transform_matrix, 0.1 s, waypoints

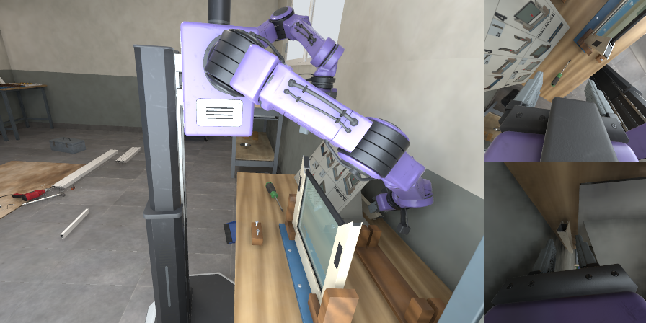R 614 -103 65, 22 68 -69, -97 15 -17, 40. L 353 -44 333, 0 0 -100, -91 -41 0, 85. Base. Camera 6 -730 496, 16 92 -37, 99 -15 5
right matrix: 0.012 -0.974 0.224 0.614 -0.714 0.148 0.684 -0.103 -0.700 -0.168 -0.694 0.065; gripper: 0.040
left matrix: 0.414 -0.910 0.002 0.353 -0.910 -0.414 -0.001 -0.044 0.002 -0.002 -1.000 0.333; gripper: 0.085
base: 0.000 0.000 0.000

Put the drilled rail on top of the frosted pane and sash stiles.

right matrix: 0.010 -0.974 0.228 0.619 -0.719 0.151 0.678 -0.083 -0.695 -0.171 -0.699 0.044
left matrix: 0.413 -0.911 -0.001 0.353 -0.911 -0.413 0.004 -0.044 -0.004 -0.001 -1.000 0.332
